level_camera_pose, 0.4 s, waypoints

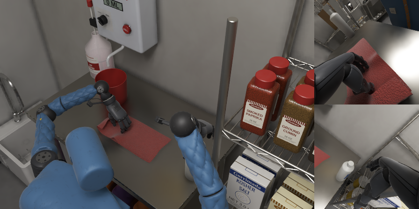R 97 850 720, 0 100 0, 64 0 77, 96, tips 17 -13 122, 29 106 124, 6 107 125, -18 107 121. L -243 1198 1141, -3 100 3, -77 -4 64, 45, tips 17 -19 124, 27 -82 124, 6 -78 124, -15 -76 121. Camera 2116, -3 68 73, 100 4 0
R524712430500600500564500577096t500500500i500500500m500500500r500500500 L439799535497600503423496564045t500500500i500500500m500500500r500500500

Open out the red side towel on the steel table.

L438800536497600503423495564063t500508500i501491500m500489500r499492500
